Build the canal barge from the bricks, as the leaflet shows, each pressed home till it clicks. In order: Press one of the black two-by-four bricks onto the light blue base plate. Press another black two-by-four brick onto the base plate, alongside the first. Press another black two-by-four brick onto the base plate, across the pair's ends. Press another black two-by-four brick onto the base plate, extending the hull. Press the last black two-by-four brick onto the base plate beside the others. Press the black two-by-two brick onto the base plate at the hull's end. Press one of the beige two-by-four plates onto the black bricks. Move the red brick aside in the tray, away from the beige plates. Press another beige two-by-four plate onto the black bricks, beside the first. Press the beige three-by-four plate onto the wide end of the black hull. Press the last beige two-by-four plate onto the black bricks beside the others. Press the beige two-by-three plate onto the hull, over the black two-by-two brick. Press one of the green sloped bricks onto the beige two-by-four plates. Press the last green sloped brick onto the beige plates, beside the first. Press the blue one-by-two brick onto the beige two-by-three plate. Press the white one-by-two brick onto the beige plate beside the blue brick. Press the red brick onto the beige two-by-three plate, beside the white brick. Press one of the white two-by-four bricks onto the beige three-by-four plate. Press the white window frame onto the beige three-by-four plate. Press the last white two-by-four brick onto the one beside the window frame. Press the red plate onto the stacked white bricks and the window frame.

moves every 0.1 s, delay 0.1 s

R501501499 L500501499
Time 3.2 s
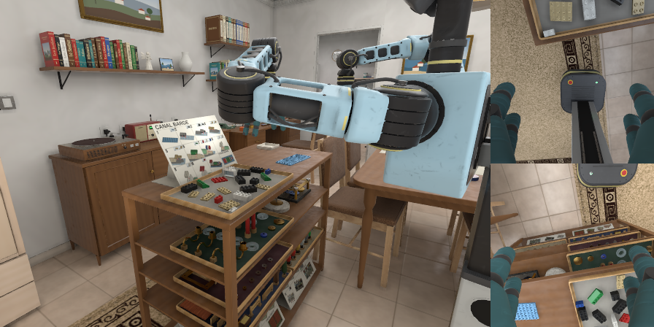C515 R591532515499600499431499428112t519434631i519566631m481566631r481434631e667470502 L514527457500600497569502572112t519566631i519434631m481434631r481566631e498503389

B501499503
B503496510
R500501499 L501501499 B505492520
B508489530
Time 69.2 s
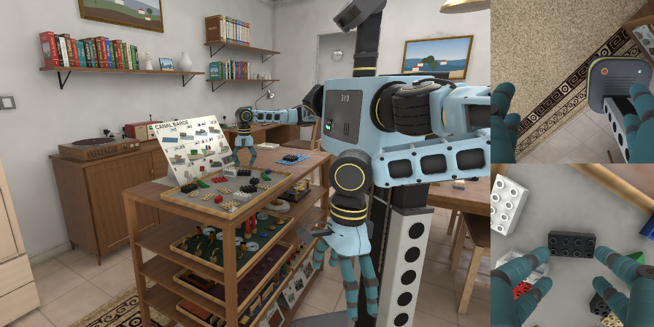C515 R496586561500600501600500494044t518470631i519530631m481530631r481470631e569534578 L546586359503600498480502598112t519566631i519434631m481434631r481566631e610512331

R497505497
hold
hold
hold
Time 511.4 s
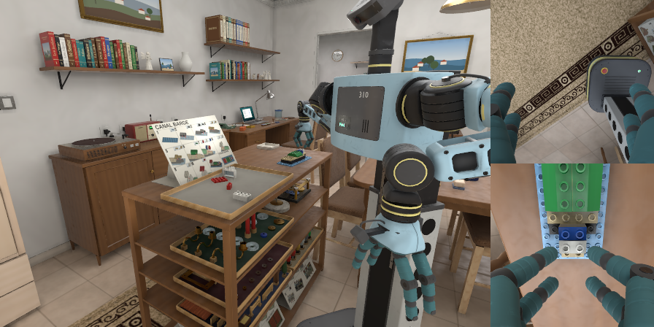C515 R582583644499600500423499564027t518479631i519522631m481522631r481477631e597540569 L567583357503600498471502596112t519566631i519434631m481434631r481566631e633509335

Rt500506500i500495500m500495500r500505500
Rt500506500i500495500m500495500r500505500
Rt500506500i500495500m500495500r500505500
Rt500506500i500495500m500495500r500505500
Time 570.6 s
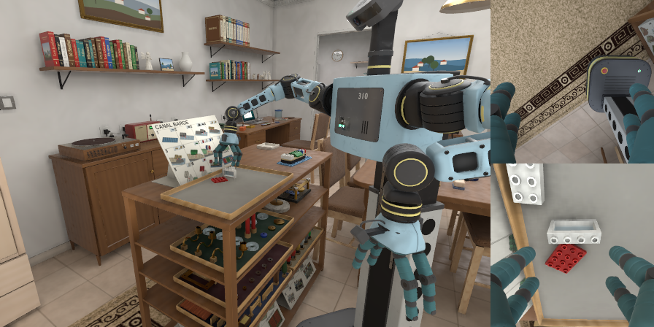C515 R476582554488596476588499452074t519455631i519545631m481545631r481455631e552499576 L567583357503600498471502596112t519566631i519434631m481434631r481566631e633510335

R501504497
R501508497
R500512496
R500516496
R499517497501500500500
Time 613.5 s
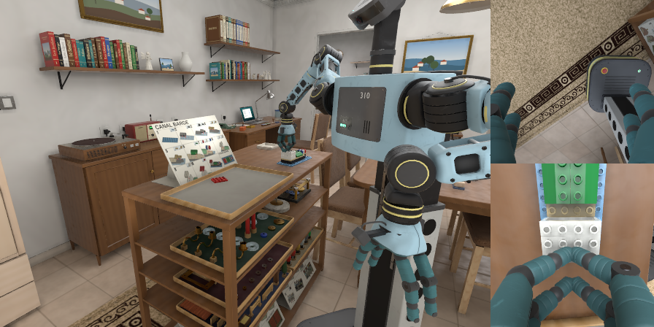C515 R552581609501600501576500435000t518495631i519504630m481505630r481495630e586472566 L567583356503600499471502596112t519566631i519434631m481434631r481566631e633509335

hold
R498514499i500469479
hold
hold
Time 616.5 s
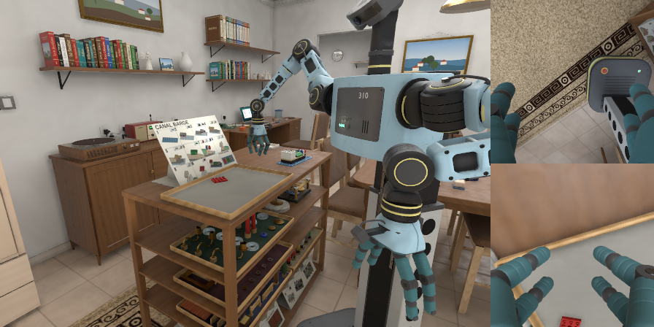C515 R511576579501600500563499423046t519469631i519531631m481531631r481469631e561466562 L567583357503600498471502596112t519566631i519434631m481434631r481566631e633509335

R448507461499507500500t500486500i500515500m500515500r500485500
R447507461499508501500t500495500i500505500m500505500r500495500
R447508461500508501500t500486500i500515500m500515500r500485500
R447510461500508501500
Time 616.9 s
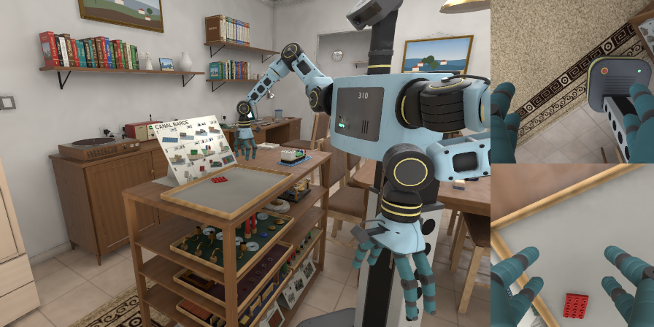C515 R495578567502600499557498418069t519457631i519542632m481542631r481458632e549470562 L567583357503600498471502596112t519566631i519434631m481434631r481566631e633509335

R449512462500508501500i500509499
R451513465499507501500
R456515468499506501500
R461516472499505501500i500501500
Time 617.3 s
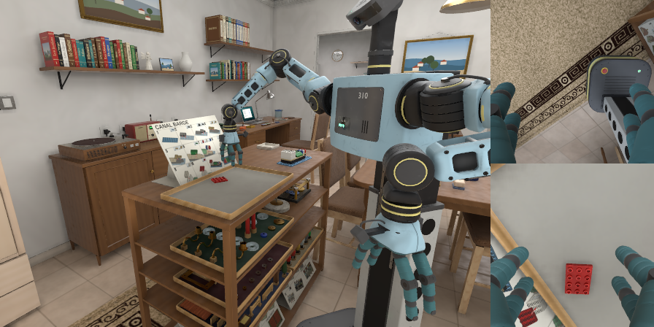C515 R480581556502600499550498413088t519448631i519552631m481552631r481448632e536477559 L567583357503600498471502596112t519566631i519434631m481434631r481566631e633509335

R469517478500504501500
R476517483500503501500
R484516489
R491513493
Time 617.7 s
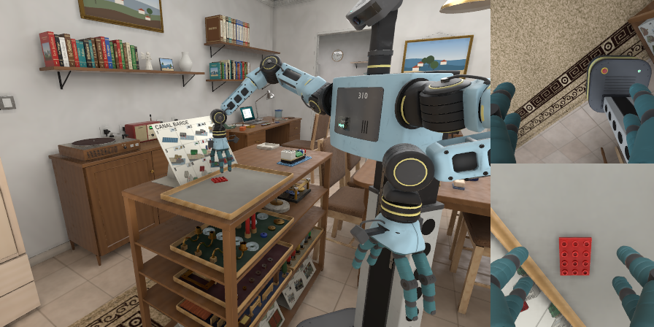C515 R469586548502600499545498411089t519448631i519553631m481553631r481447632e526483554 L567583357503600498471502596112t519566631i519434631m481434631r481566631e633509335

hold
hold
hold
hold
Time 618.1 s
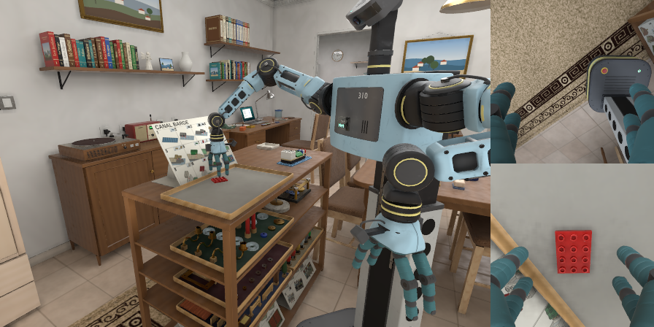C515 R467589546501600498545498411089t519448631i519553631m481553631r481447632e524485553 L567583357503600498471502596112t519566631i519434631m481434631r481566631e633509335

hold
hold
hold
R498501500
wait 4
Rt500499500m500501500r500499500
Rt500495500i500504500m500504500r500496500
Rt500491500i500508500m500509500r500491500
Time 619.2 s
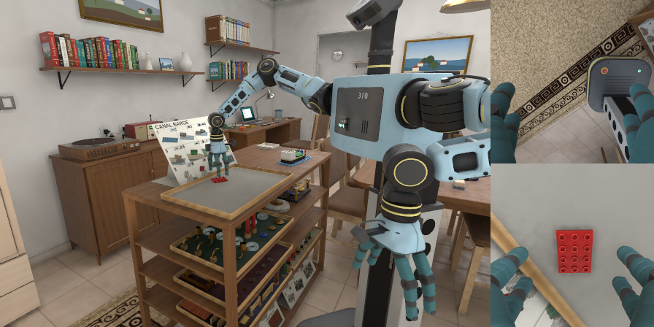C515 R467589547501600498545498411090t519447631i519553631m481553631r481447632e524485553 L567583357503600498471502596112t519566631i519434631m481434631r481566631e633509335

Rt500489500i500511500m500511500r500489500
Rt500491500i500510500m500509500r500490500
Ri500506500
hold
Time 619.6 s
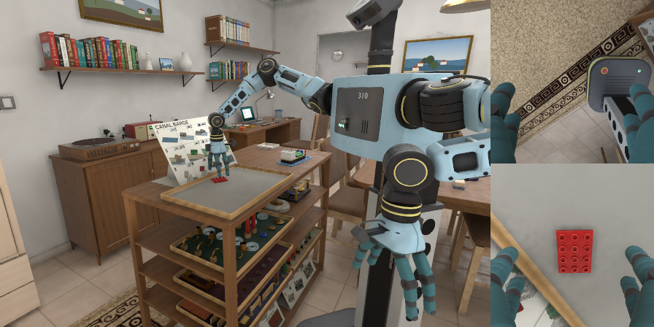C515 R467589547501600498545498411112t519436631i519564631m481564631r481437632e524485553 L567583357503600498471502596112t519566631i519434631m481434631r481566631e633509335

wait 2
R499502498t500512500i500488500m500489500r500512500
R500502498m500488500
R501503497t500510499i500489499
R501504498501500501500t500509499i500490499m500491499r500509499
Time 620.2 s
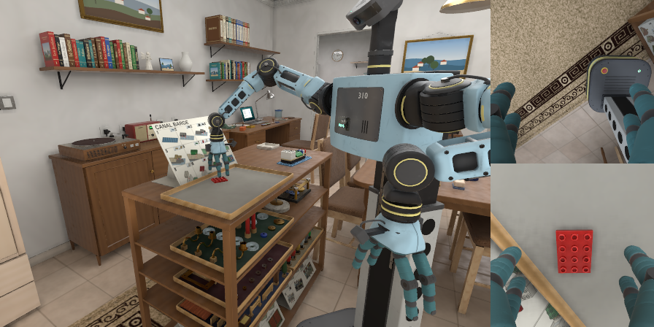C515 R467589546501600498545498411099t519443632i519558632m481558632r481442632e524485553 L567583357503600498471502596112t519566631i519434631m481434631r481566631e633509335

R501506498t500510499i500489499m500490499r500510499
R501507498t500511494i500488494m500490497r500510498
R500509497t500513488i500487488m500489490r500511492
R500510498t500517483i500483483m500485485r500514486
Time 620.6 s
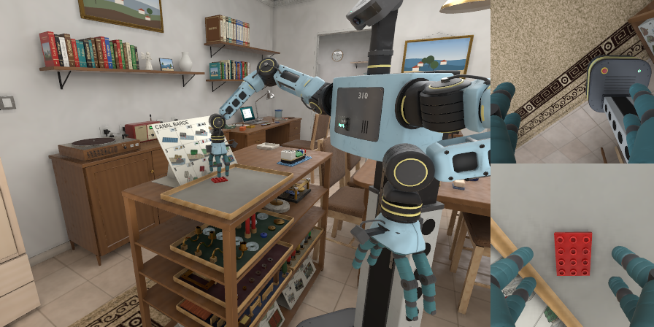C515 R468590546500600499545499411075t519455630i519546630m481547631r481453631e524485553 L567583357503600498471502596112t519566631i519434631m481434631r481566631e633509335

R499513498t500514486i500486485m500484484r500516483
R499515498t500509490i500489489m500487487r500513486
R499516498t500503496i500496495m500495494r500508490
R499516498t500501498i500498497m500497496r500503496
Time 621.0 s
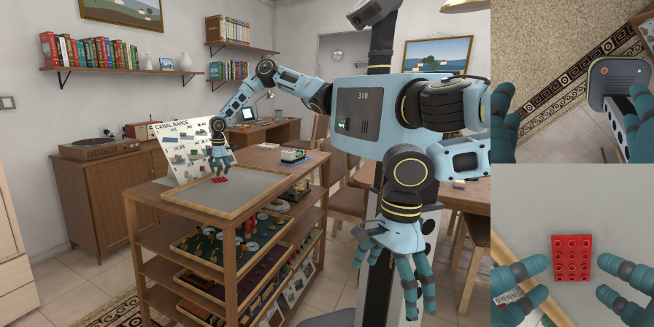C515 R468594546500600499545499411040t519473612i519529613m481529615r481470615e522487552 L567583357503600498471502596112t519566631i519434631m481434631r481566631e633509335

R499515499i500499500m500500499r500500499
R498513499t500503499i500496499m500496499r500503500
R499511499t500501500i500500499m500499499r500501499
R499509499t500502499i500498499m500497499r500503499
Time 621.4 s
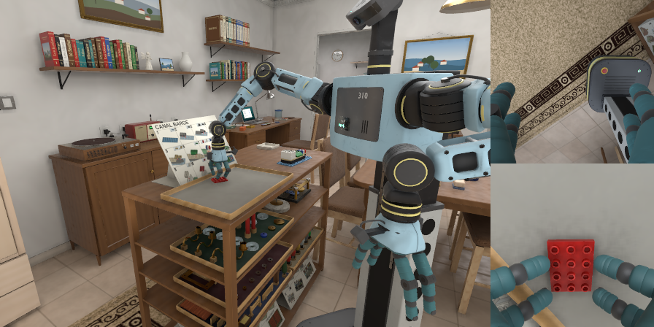C515 R468599546500600499545499411034t519475610i519525611m481526612r481474611e520490551 L567583357503600498471502596112t519566631i519434631m481434631r481566631e633509335

R499507499t500499500i500501500m500501499r500500499
R499505499m500501499
hold
Rr500499500
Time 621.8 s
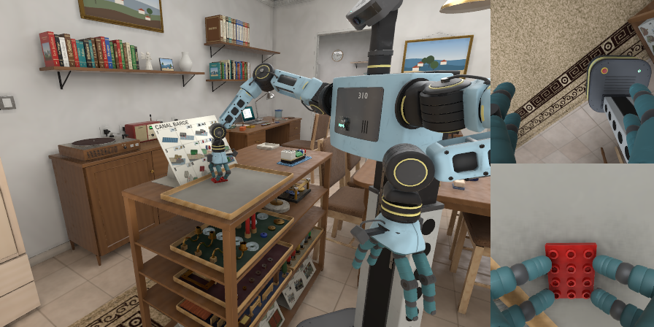C515 R468600546500600499545499411034t519475610i519525610m481526611r481475611e520490551 L567583357503600498471502596112t519566631i519434631m481434631r481566631e633509335

hold
hold
R499502500
R499503500
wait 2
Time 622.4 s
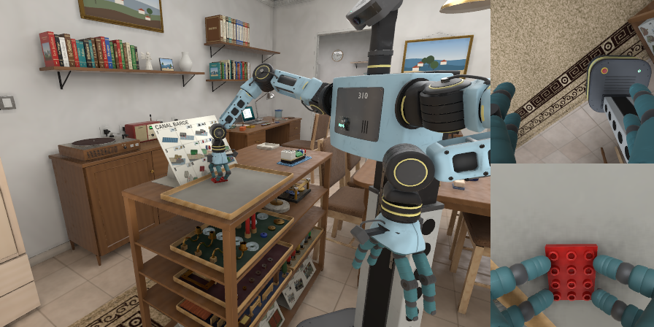C515 R468601546500600499545499411035t519474610i519526611m481526610r481474610e520491551 L567583357503600498471502596112t519566631i519434631m481434631r481566631e633509335

R498502499
Rt500504499i500497499m500496499r500503499
hold
R499502499r500503499
Rt500501499i500502500m500494499r500503499
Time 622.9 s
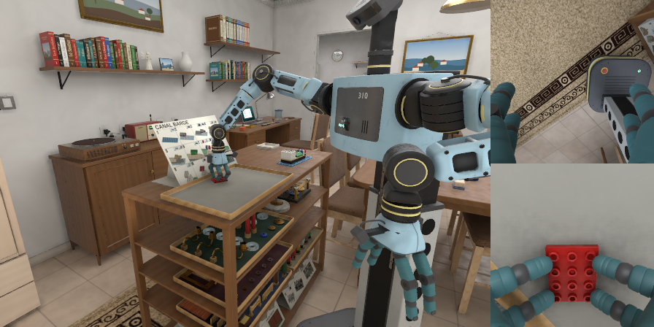C515 R468601546500600499545499411031t519477610i519524610m481524610r481476610e519491551 L567583357503600498471502596112t519566631i519434631m481434631r481566631e633509335

Ri500502500r500506499
Rm500497500
Rt500501500i500499500m500498499r500502499
Rt500503499i500495498m500495497r500504497
Rt500504498i500494497m500494496r500506496
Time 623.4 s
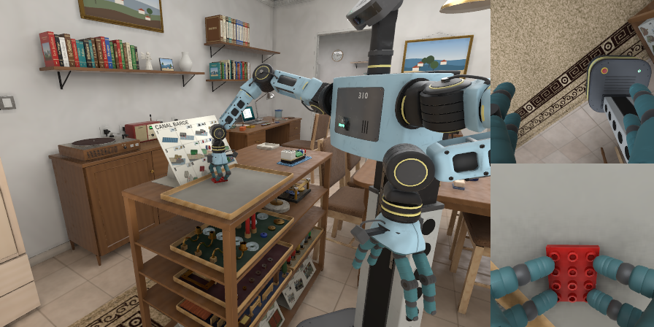C515 R468601546500600499545499411032t519478609i519525610m481522610r481478610e519491551 L567583357503600498471502596112t519566631i519434631m481434631r481566631e633509335

R499503499
Ri500496499
R499504499
Ri500497499
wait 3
R498503499
R498502499
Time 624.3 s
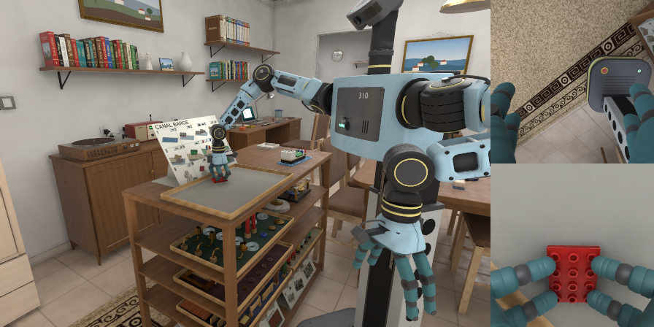C515 R468602546500600499545499411029t519479608i519524609m481521609r481478609e519491551 L567583357503600498471502596112t519566631i519434631m481434631r481566631e633509335

hold
R498501498
R499500498
R499499499
R499498499
R499498499
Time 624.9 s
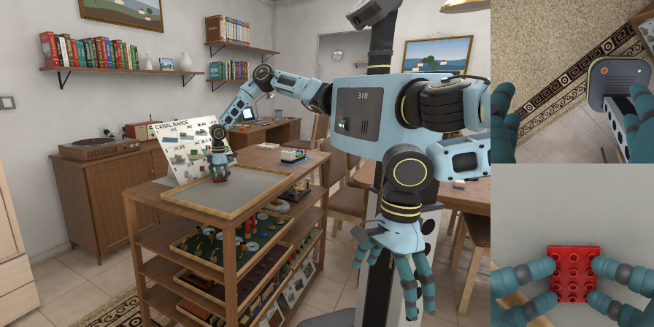C515 R468601546500600499545499411029t519479608i519524609m481521609r481478609e519491551 L566583357503600498471502596112t519566631i519434631m481434631r481566631e633509335

R499498499t500502499i500497500r500504498
R499498499i500498500m500495497r500503498
R499497499
R499497499
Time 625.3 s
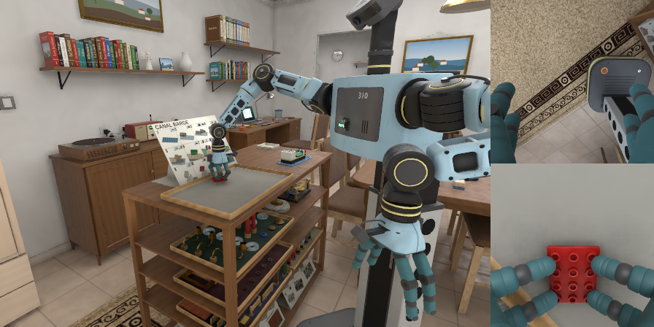C515 R468600546500600499545499411029t519479608i519524609m481521609r481478609e520490551 L567583357503600498471502596112t519566631i519434631m481434631r481566631e633509335

R499497499
R499497499
hold
hold
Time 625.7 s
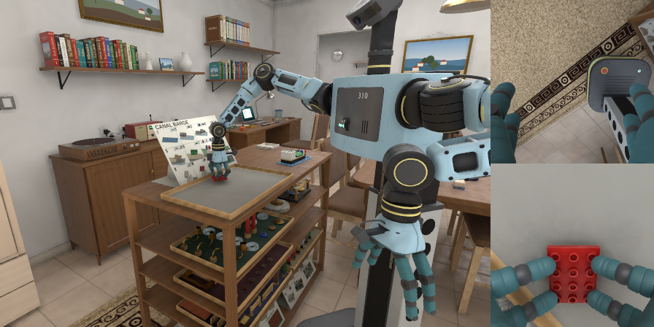C515 R468599546500600499545499411029t519479608i519524609m481521609r481478609e520490552 L567583357503600498471502596112t519566631i519434631m481434631r481566631e633509335

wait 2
R499500499
R500498499
R502495501
R504493503
R507492506
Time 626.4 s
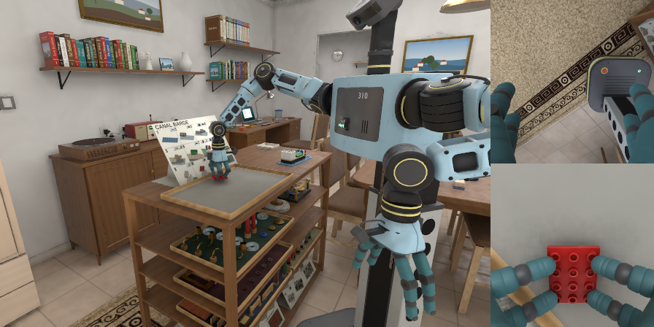C515 R468598546500600499545499411029t519479608i519524609m481521609r481478609e521489552 L567583357503600498471502596112t519566631i519434631m481434631r481566631e633509335

R510492509500501500500
R515493512501503499500
R519493515500504499500
R524493518500506499500
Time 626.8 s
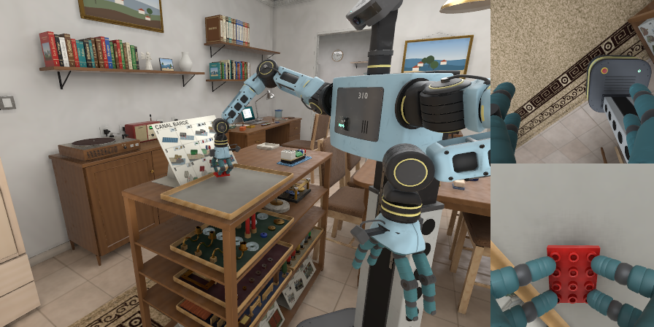C515 R472595549500600499544499410029t519479608i519524609m481521609r481478609e524486554 L567583357503600499471502596112t519566631i519434631m481434631r481566631e633509335

R528493521500508499500
R531493523500510499500i500497499m500494497r500504499
R533492524500512499500
R534493525500514499500t500503499
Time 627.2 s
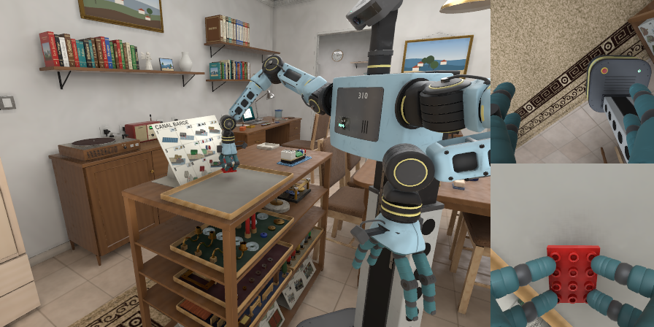C515 R480592556500600499537499407029t519479608i519524609m481521609r481478609e531482558 L567583357503600499471502596112t519566631i519434631m481434631r481566631e633509335

R535493525500515499500
R536494526500516499500
R536493527501516499500
R536493527500517499500
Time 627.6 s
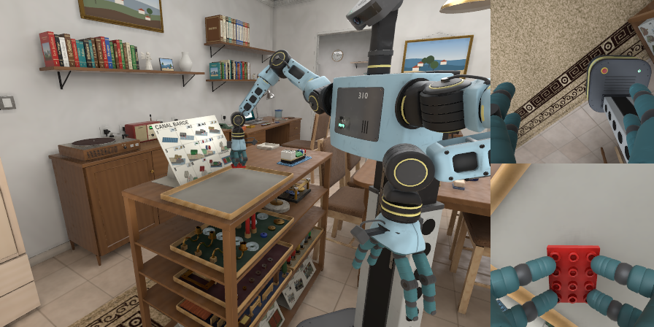C515 R491590564500600498523498403029t519479609i519523609m481521609r481478609e539476561 L567583357503600499471502596112t519566631i519434631m481434631r481566631e633509335

R535492528500517499500
R536493527500517499500
R536493527500517499500
R536494526500517499500
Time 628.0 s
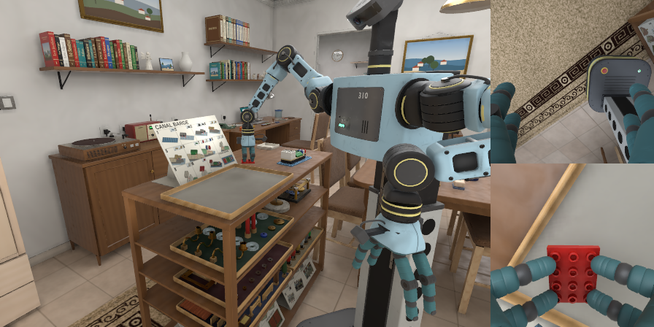C515 R504587574500600498502498400029t519479609i519523609m481521609r481478609e549470561 L567583357503600499471502596112t519566631i519434631m481434631r481566631e633509335

R535493527500517499500
R535493527500517498500
R535491528501516498500
R535492527501516499500t500502498
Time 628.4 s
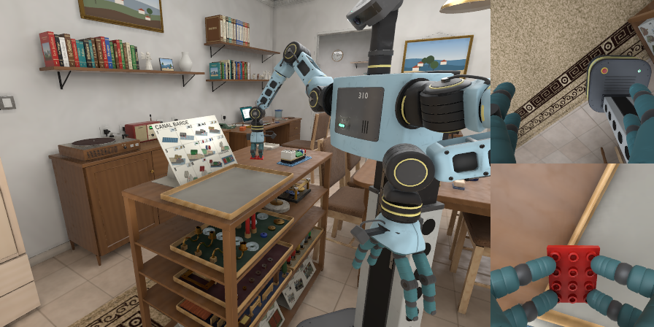C515 R514585582500600497486497401029t519479609i519523609m481521609r481478609e554468562 L567583357503600499471502596112t519566631i519434631m481434631r481566631e633509335

R535492527500516499500t500502499i500498500m500495498r500503499
R535493526500517499500i500498499m500495497
R535493526500517499500
R535493525500517499500
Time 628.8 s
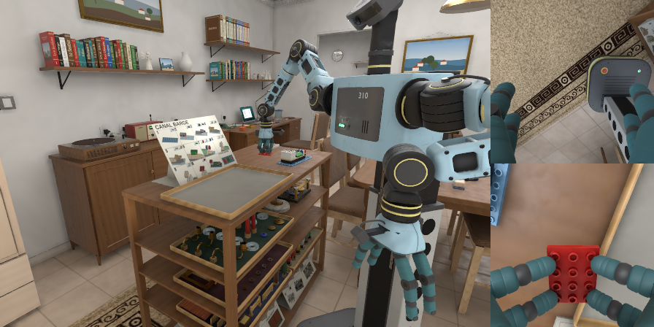C515 R525582591500600497469497405029t519479608i519523609m481521609r481478609e561466562 L567583357503600499471502596112t519566631i519434631m481434631r481566631e633509335

R535493525500516499500
R536494525500515498500
R536494525501514498500e523506507
R535496524501513499500
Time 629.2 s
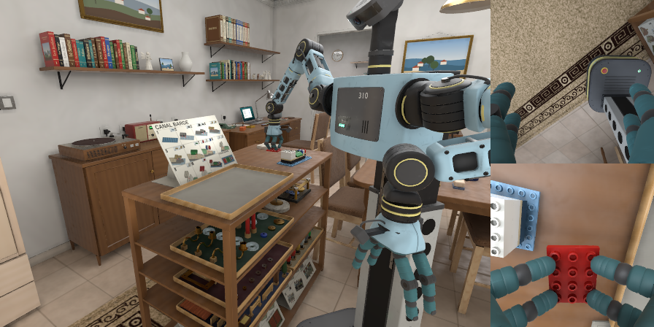C515 R538580601500600496451497413029t519479609i519523609m481521609r481478609e568465562 L567583357503600499471502596112t519566631i519434631m481434631r481566631e633509335

R533497522501511499500
R529499520500509499500
R526500519500507499500
R522503516500505499500
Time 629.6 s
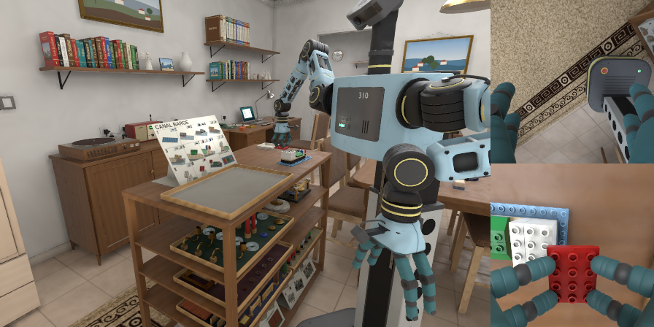C515 R548579608500600497442498419029t519479609i519523609m481521609r481478609e572466563 L567583357503600499471502596112t519566631i519434631m481434631r481566631e633509335

R519505514
R515506510501502499500
R511506507
R507506504
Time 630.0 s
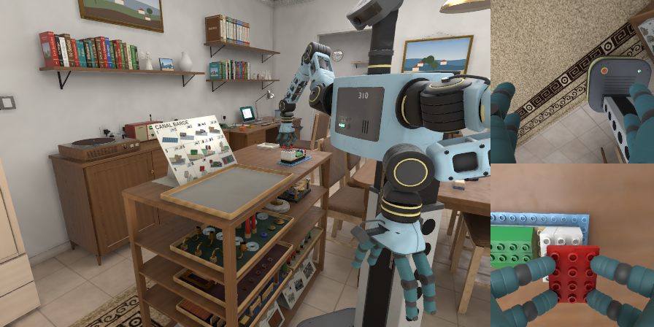C515 R555580613501600496438498422029t519479609i519523609m481521609r481478609e575468565 L567583357503600499471502596112t519566631i519434631m481434631r481566631e633509335

R503505501
R501504500
hold
hold
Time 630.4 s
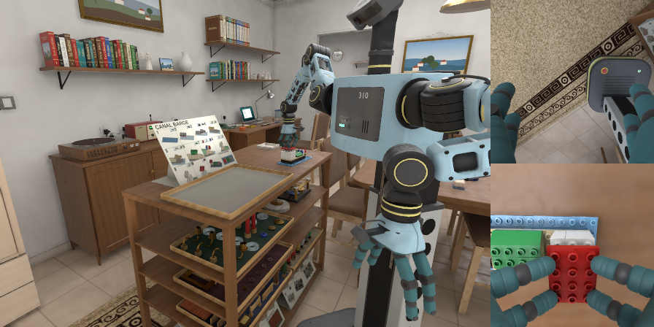C515 R556582615501600497438498422029t519479609i519523609m481521609r481478609e575469566 L567583357503600498471502596112t519566631i519434631m481434631r481566631e633509335

R499500498
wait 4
R499499497
hold
hold
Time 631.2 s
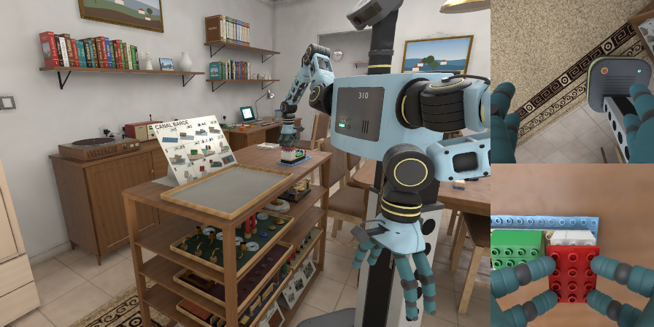C515 R556582615501600497438498422029t519479609i519523609m481521609r481478609e575469566 L567583357503600498471502596112t519566631i519434631m481434631r481566631e633509335

hold
hold
R500502498
R501503497
R501504497
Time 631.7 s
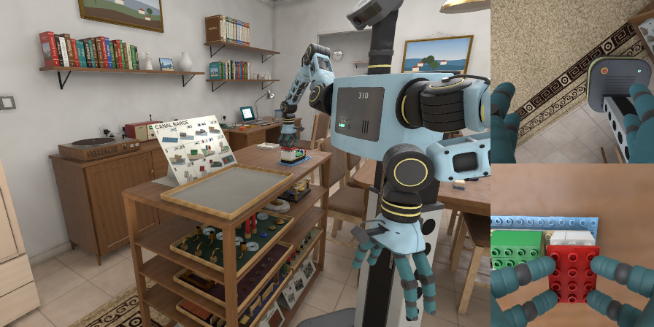C515 R557582614501600497438498422029t519479609i519523609m481521609r481478609e575469565 L567583357503600498471502596112t519566631i519434631m481434631r481566631e633509335

R501504497500501499500
R500504498
R500504498
R500504498500500500500
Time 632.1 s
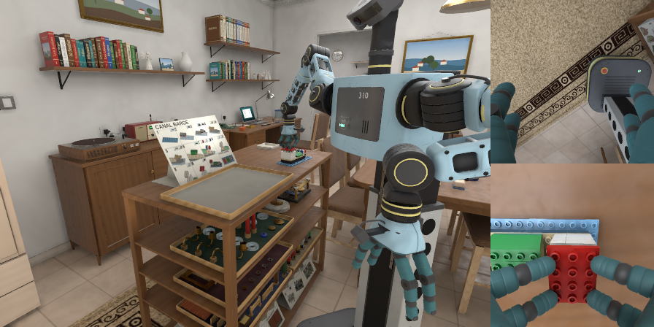C515 R557583614502600497437499422029t519479609i519523609m481521609r481478609e575469566 L567583357503600498471502596112t519566631i519434631m481434631r481566631e633509335

R500504498
Rt500503498i500499500m500496498
R499502498
hold
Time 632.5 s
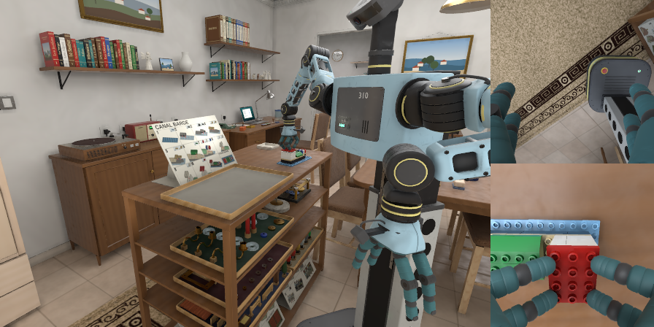C515 R557584614502600497437498422029t519479608i519523609m481521609r481478609e575470566 L567583357503600498471502596112t519566631i519434631m481434631r481566631e633509335

hold
R499501498
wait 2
R498502498
R497501498i500498499m500495498
Ri500497499r500504498
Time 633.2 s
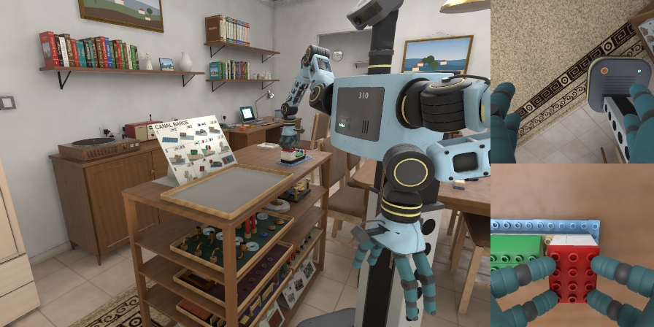C515 R557584614501600497437498422029t519479608i519523610m481521609r481478609e575470567 L567583357503600498471502596112t519566631i519434631m481434631r481566631e633509335

Rt500503498
hold
hold
Rm500494497
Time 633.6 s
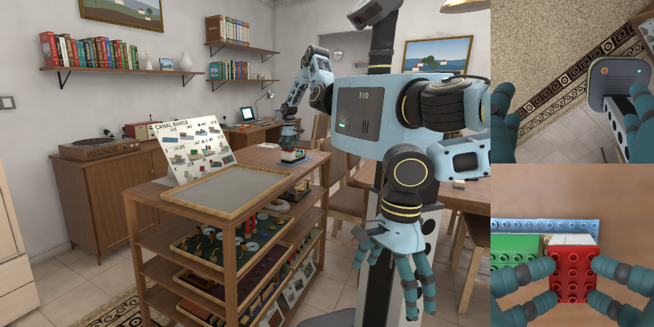C515 R557584614502600497437498422029t519479608i519523610m481521609r481478609e574470567 L567583357503600498471502596112t519566631i519434631m481434631r481566631e633509335

R499501499
hold
R499501500m500495497
Ri500498499m500495498r500503499
Rt500502499
Rm500496498r500502499
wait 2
R500502498
R500505498
R500508498
